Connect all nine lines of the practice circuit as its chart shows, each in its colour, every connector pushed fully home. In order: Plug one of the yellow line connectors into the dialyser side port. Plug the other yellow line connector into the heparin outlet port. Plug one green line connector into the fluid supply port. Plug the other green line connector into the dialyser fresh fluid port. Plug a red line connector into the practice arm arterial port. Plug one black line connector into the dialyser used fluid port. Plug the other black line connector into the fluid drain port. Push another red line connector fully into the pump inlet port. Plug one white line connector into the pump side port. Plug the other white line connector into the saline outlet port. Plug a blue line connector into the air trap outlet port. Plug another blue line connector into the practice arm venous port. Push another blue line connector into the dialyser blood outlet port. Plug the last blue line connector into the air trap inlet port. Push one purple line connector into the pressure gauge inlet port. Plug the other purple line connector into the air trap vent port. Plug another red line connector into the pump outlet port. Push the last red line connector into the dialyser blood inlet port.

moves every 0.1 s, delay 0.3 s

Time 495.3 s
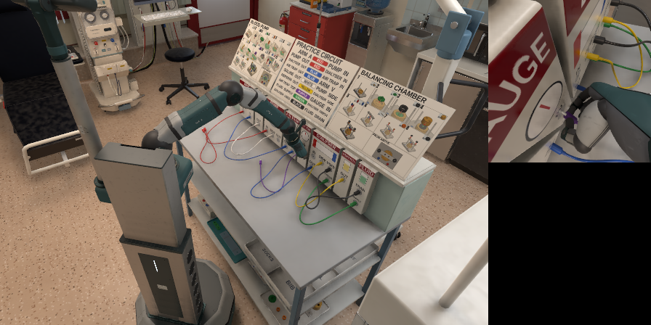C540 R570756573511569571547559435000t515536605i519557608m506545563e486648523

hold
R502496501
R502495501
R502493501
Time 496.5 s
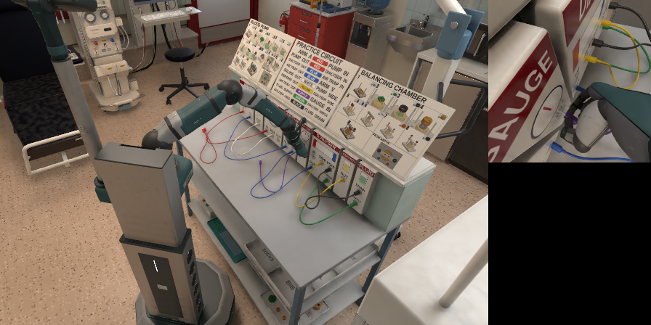C540 R570754573511570571546560434000t516536606i518557609m506545563e486647523

hold
hold
hold
R504495502
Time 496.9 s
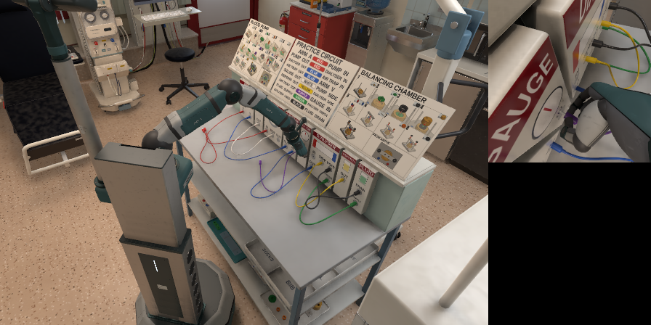C540 R570754572511570571546560434000t516537606i518558609m506545563e486647523

R505494502
R505494503i504481486
R506494503
R507496504
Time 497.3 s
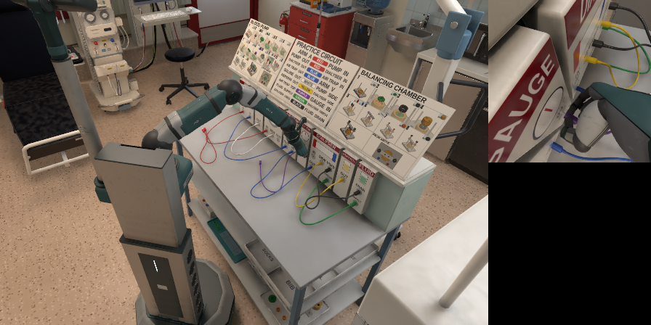C540 R571753573511570571546560434000t516537606i518558609m506545563e486647523

R507496505
R507496505
R508497506
R508497507
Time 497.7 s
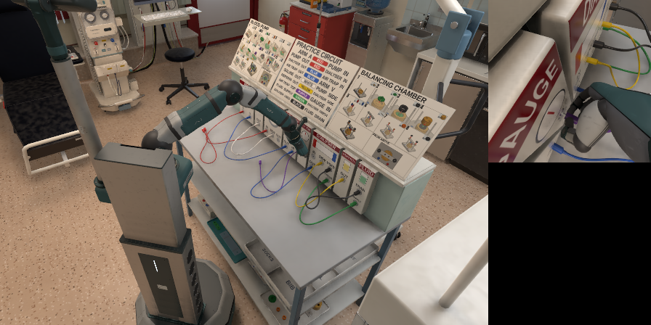C540 R571753573511570571546560434000t515537605i518558609m506545563e486648523

R501501501500500500500
hold
hold
hold
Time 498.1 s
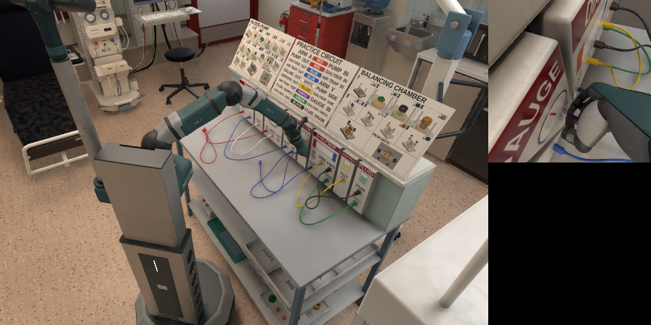C540 R572753573511569571546560434000t515537605i519558609m506545563e486648523

hold
hold
hold
R502500502
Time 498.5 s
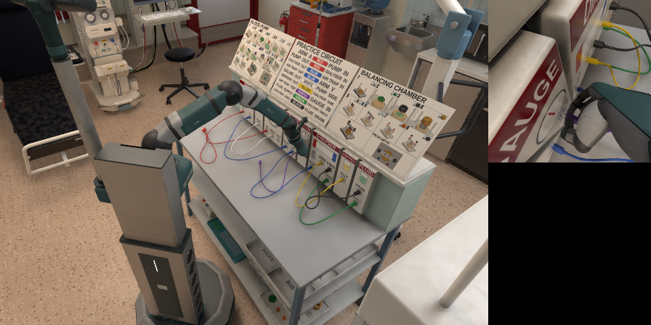C540 R572753573511570571546560434000t515536605i519558609m506545563e486648523

R503500503
R504500504
R505499505
R506499505
R507499505
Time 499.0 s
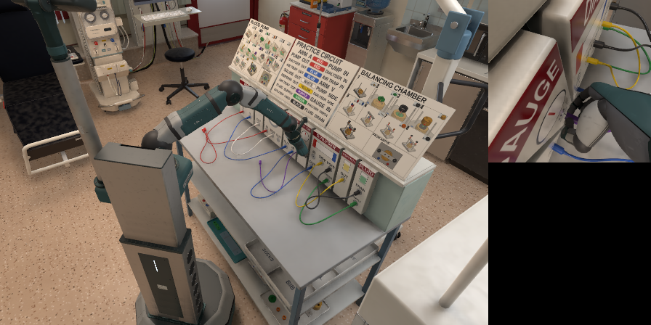C540 R572753573511570571546560434000t515536605i519558609m506545563e486648523

R508500506
R509500506
R501501501500500500500
R501500501
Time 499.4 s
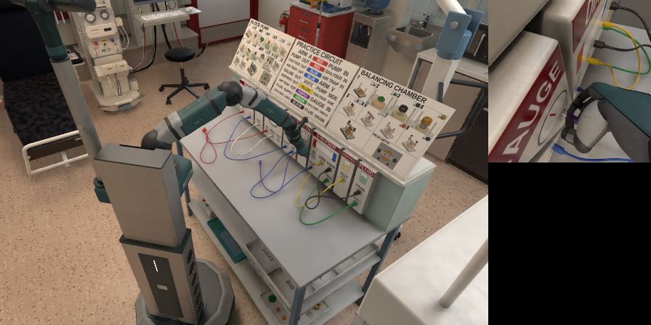C540 R572753573511570571546560434000t514536605i519558608m506545563e487649523

hold
hold
hold
hold
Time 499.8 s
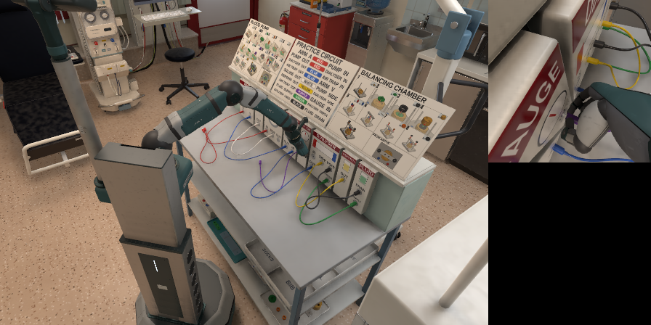C540 R572753573511570571545560434001t515536605i519557608m506545563e486648523

hold
R501499502
R501498502500499499500
R501497502
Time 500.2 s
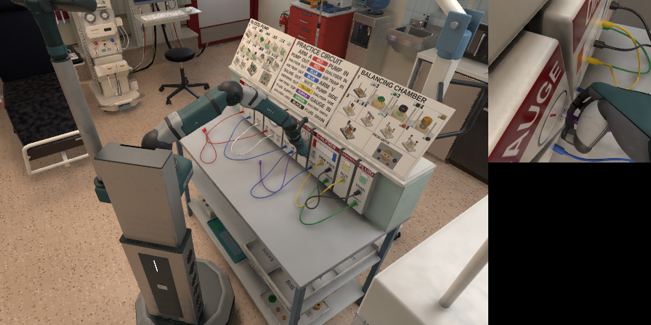C540 R572753573511570571545560434001t515536605i519557608m506545563e486648523

R501496501
hold
R502496502
R503496503
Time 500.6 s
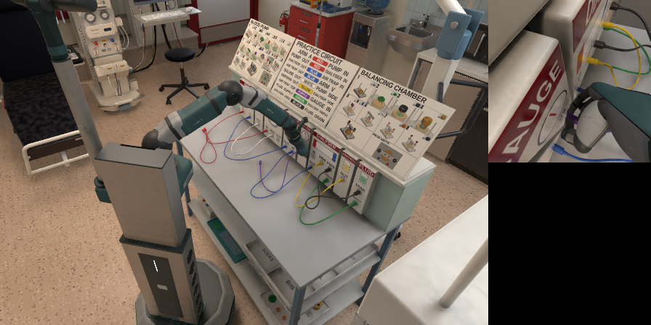C540 R572753573511570571546560434000t515536605i519558608m506545563e486648523

R504496503
R505496504
R506496504
R507497505
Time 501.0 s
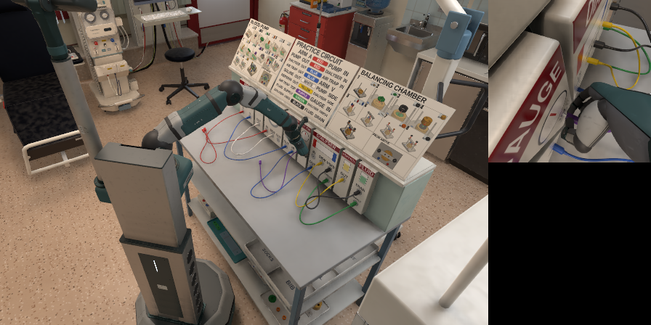C540 R572753573510570571546560434000t515536605i519558609m506545563e486648523

R507497505
hold
hold
R503498503t503509495i502489493
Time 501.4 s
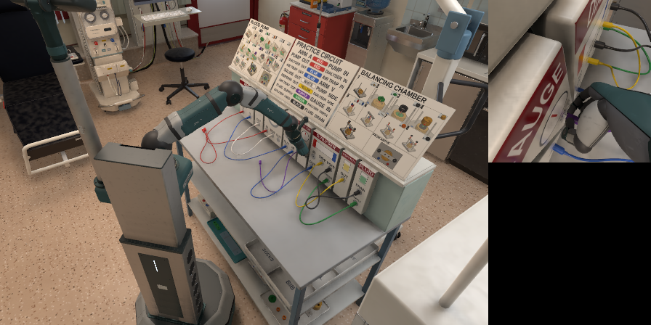C540 R572753573510570571545560434000t514536605i519558609m506545563e486649523

R501499502t500501500i500499500
R500499502t500498500i500502500
R499500502t500496501i500504500
Rt500493499i499509499m500499502
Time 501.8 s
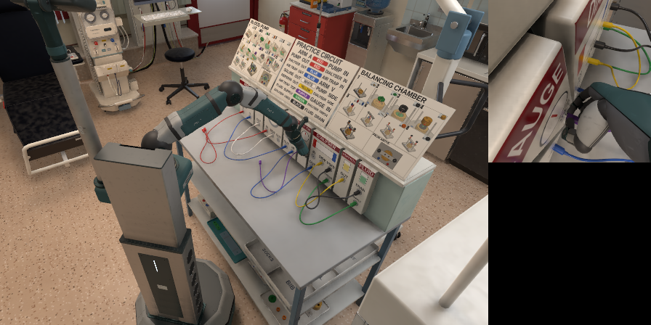C540 R572753573511570571546560434000t514536605i519558609m506545563e486648523

R499501500t502491501m500498506
R497501498t503495501m500498507
R496501496i499501500m500499507
R496501497i500499500m500500506
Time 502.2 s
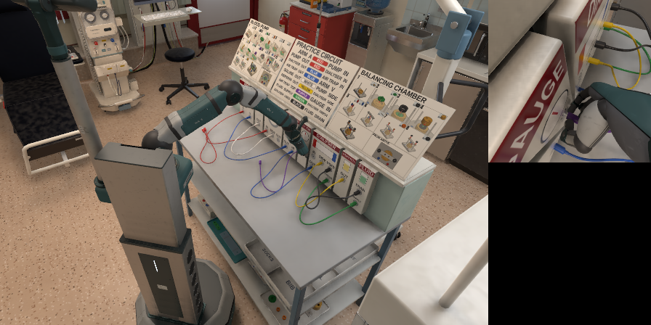C540 R572753574511570571546560434011t514529605i518567608m506544565e486648523

R496500498
hold
R499500500
Rm500500501
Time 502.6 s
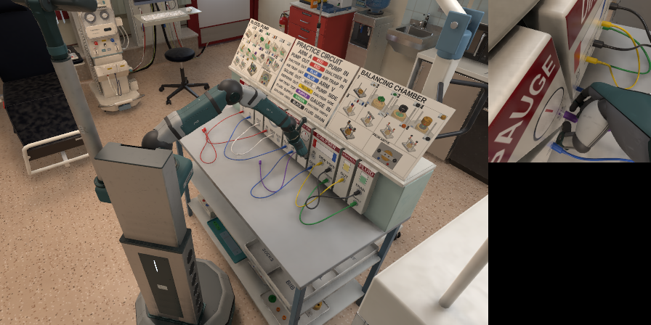C540 R570754572511570571546560434013t517527606i517567608m506543573e485647523

hold
hold
R499502500t501504500i500495500
R499503499
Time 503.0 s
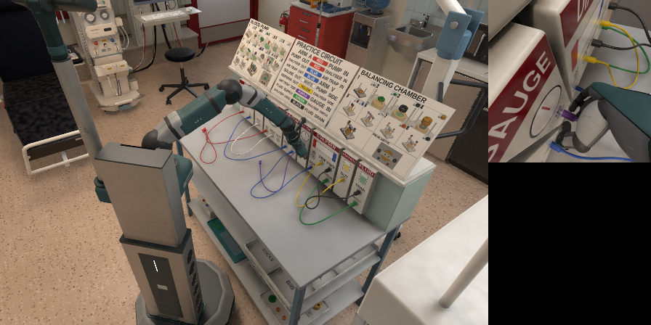C540 R570754572511570571546560434013t517527606i518567608m506543574e485647523

Ri500495500
Rt500502500i501495500
Rt500502500i501495500
Rt500498500i501495500
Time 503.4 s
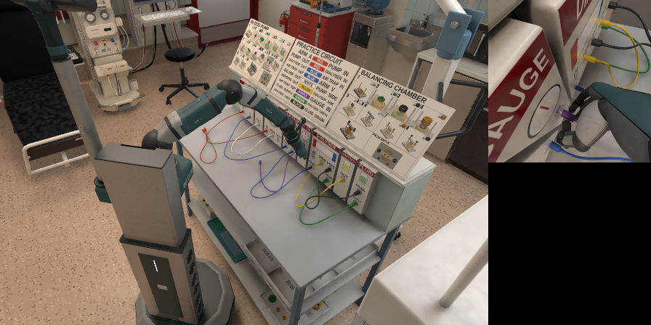C540 R570754572511570571546560434008t518531606i518563608m506543574e486647523

Rt500497500i501495500
Rt500502499i500497498
Rt501511496i502491494m500500498
Rt502518491i503485489m500500497
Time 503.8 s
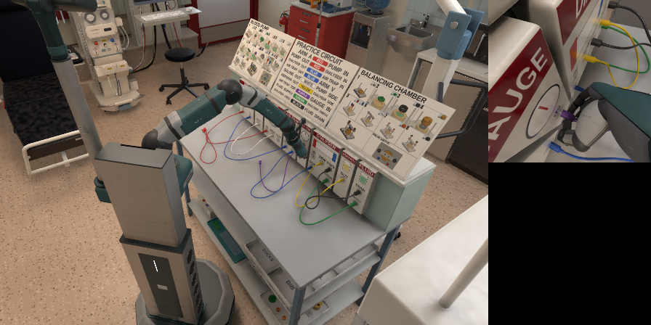C540 R570754572511570571546560434005t518531606i519558609m506543574e486647523

Rt501514493i502488492m500500497
Ri501487493m500500497
Rm500500497
Ri501487493m500500497
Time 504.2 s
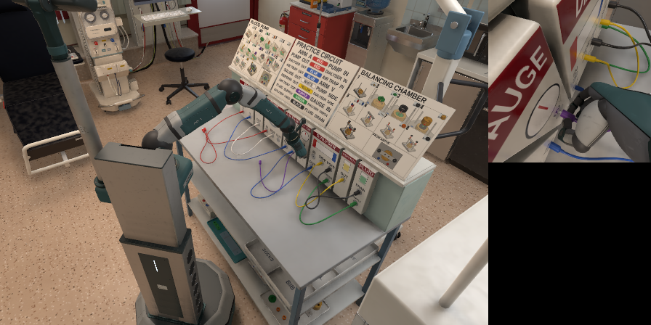C540 R570755572511570571546560434001t518534605i519556607m506544571e486647523

Rt502514493i501485491m500500497
Rt502516492i501483489m500500497
Rt502515492i502484490m500500497
Rt502511495i503488493m500500497
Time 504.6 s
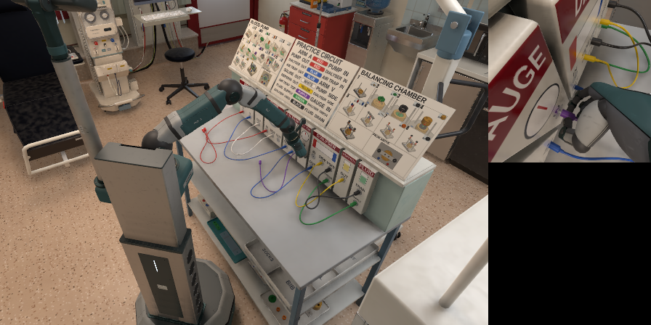C540 R570754572511570571546560434000t518535605i519556608m506544568e486647523

Rt501507497i501491495m500500497
Rm500501498
R500498500i502491495
R501497501
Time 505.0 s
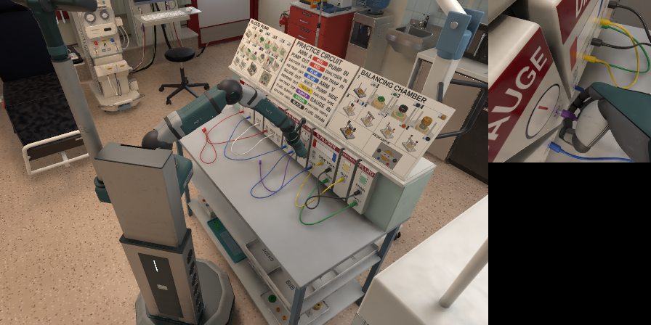C540 R570754572511570571546560434000t517534606i518556608m507544564e486647523

R502496501
R503496502t501509495i502489493
R505496503t502511494i503487492
R506496505t502513493i503485491
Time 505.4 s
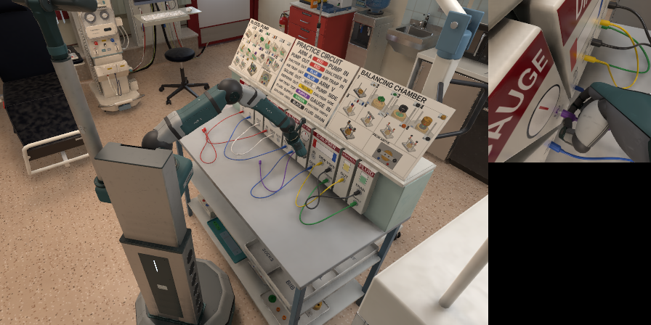C540 R570754572511570571546560434002t517534606i519557608m506545563e485647523

R507496506t503514492i504483489
R509496506t503516491i504482488
R510496507t504517491
R510496507t504517491
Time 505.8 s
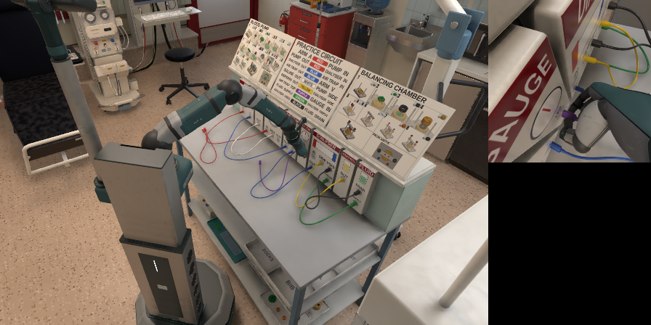C540 R570753572510570571546560434001t516535605i518557608m506545563e486647523

R509496507
hold
hold
R505495504t504512494i503485492
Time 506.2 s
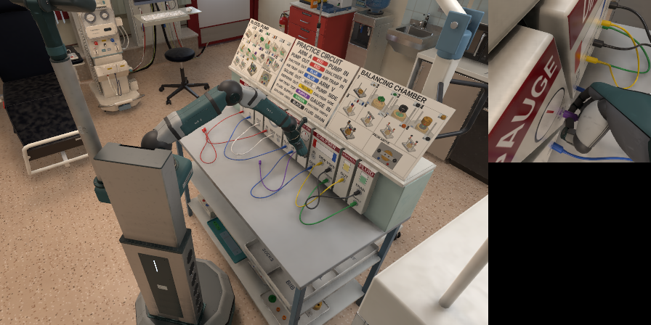C540 R571754573511570571545560434000t515536604i518557608m506545563e486648523

R503495503t501504498i501494497
R502496503t500499500i500501500
R501497502t500497500i500502500
Rt500494500i500503499
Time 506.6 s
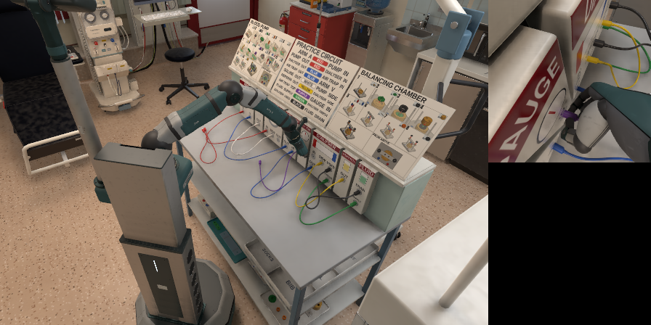C540 R571753573511570571546560434001t515536605i518559609m506545563e486648523

R499499500t500490501i499508498m500499505
Rt502493502i499509498m500498507
Rm500499509
R500501500i500501500
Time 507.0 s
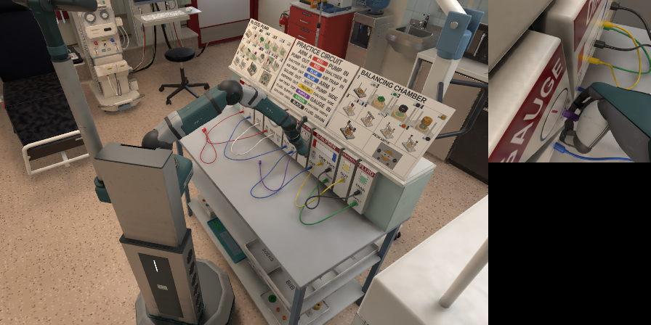C540 R571753574511570571546560434009t515530605i518564608m506544564e486647523

Rm500501504
R500500500
Rm500500503
R498498497t501502500i500499500m500500501
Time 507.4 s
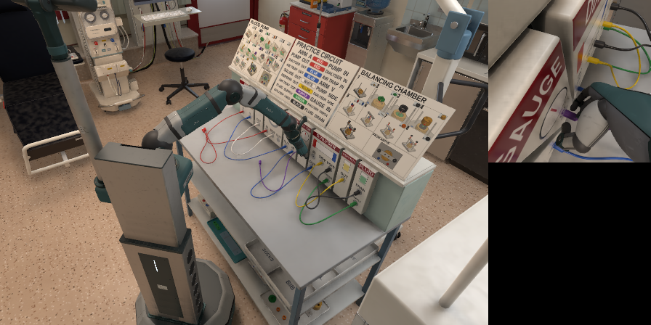C540 R571753573511570571546560435015t517526606i517569607m507543572e486647523

R495493491500501500500t501504499i501497499m500500499
R485489487t501506498i501496498m500500497
R472486487500500500500t500499500i500500501m500500501
R461488490499496499500
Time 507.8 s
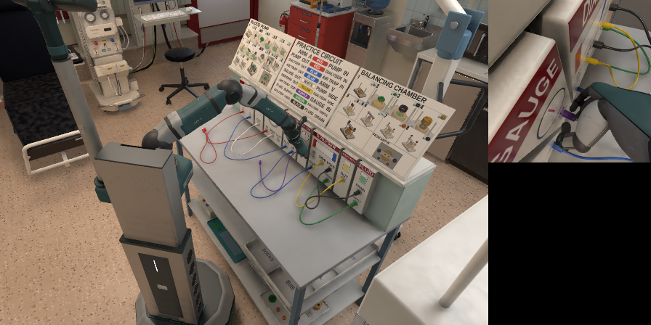C540 R570751571511570571546560434012t517528606i518567607m507544573e485645522

R455493494498491497500
R459499498497487495500
R467503502496484493500
R475506504495483493500
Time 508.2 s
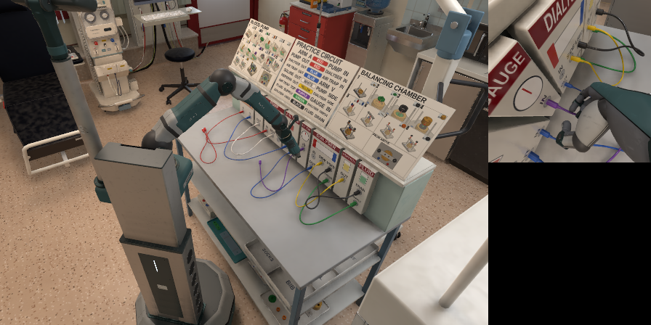C540 R555747567509570571551558436013t517527606i517567608m506543574e477633520

R479507504495483493500
R481507505495483492500
R482507505495483492500
R483508505495484492500
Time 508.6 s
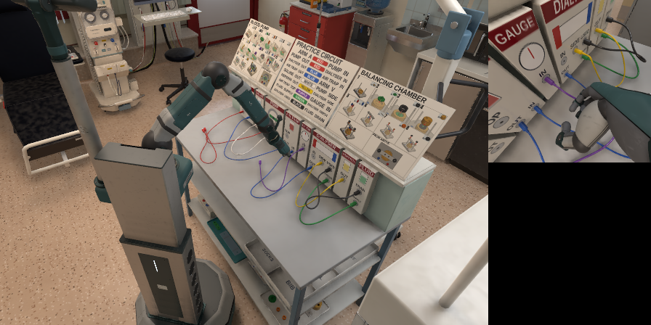C540 R543749567500574567571547448014t517527606i517567608m506543574e473629520

R484508505495484491500
R484509505495484491500
R484510505494484491500
R484510505494484491500
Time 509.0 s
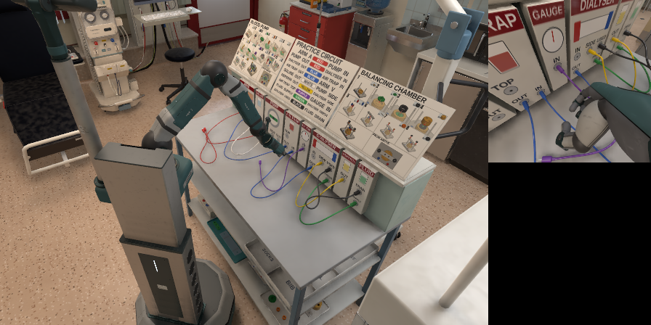C540 R535753569494580560589532467014t517527606i517567608m506543574e472629522

R484510506494484491500
R483511506494485491500
R483511507495485491500
R484515507495485491500
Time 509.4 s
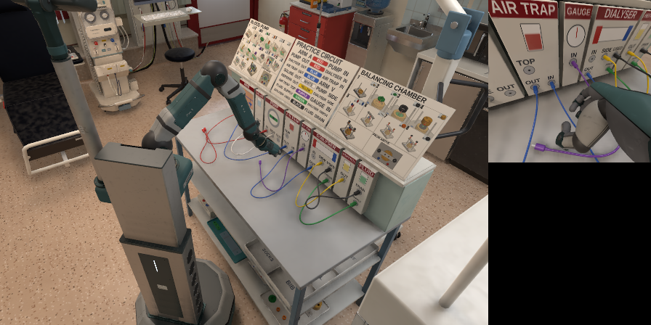C540 R529757571492585552597519485014t517527606i517567608m506543574e472630524

R484521508494485491500
R485528509495486492500
R488535511497489494500
R492535510498493496500
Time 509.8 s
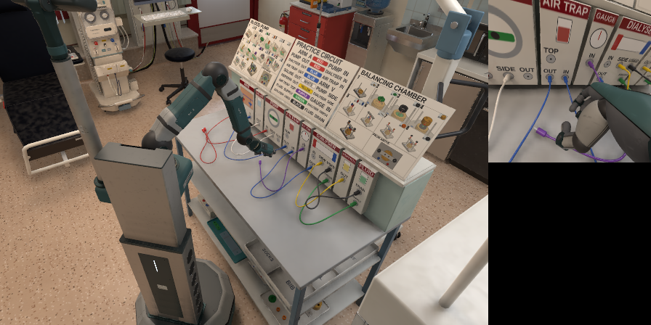C540 R521766573493591541600504508014t517527606i517567608m506543574e473634529

R497527508
R499517505
R499507502500500500500
R499501500500500500500
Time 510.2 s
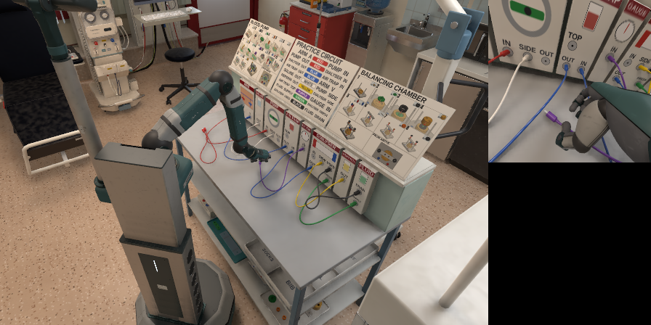C540 R519778577494592538599499517014t517527606i517567608m506543574e477646535

hold
R500500500
R501502504
R503505510500499500500
R504508515500498500500
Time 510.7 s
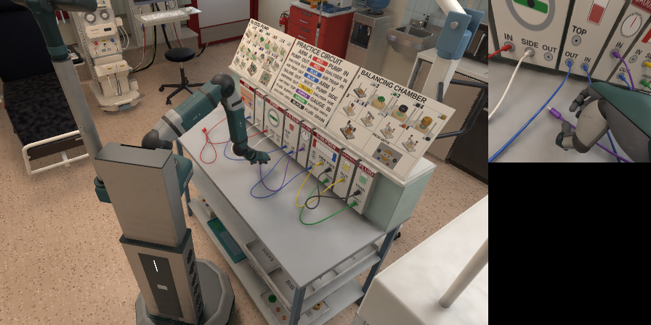C540 R518780577494592538598499517014t517527606i517567608m506543574e478647536

R505509517500498500500
R504510514500498500500
R503510510
R501511505
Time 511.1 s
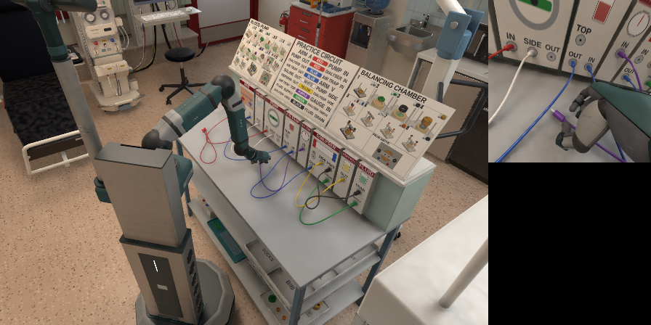C540 R520782582493592538598499519014t517527606i517567608m506543574e478651539

R500510501
R500507499
R500503499
hold
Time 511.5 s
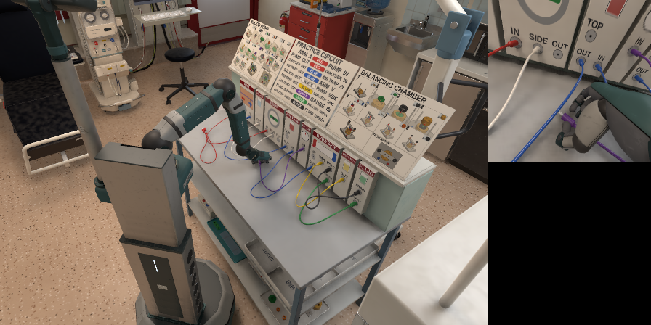C540 R521787585492592538598500521014t517527606i517567608m506543574e479656541

hold
Rt500505500i500495500
hold
hold
Ri500496501
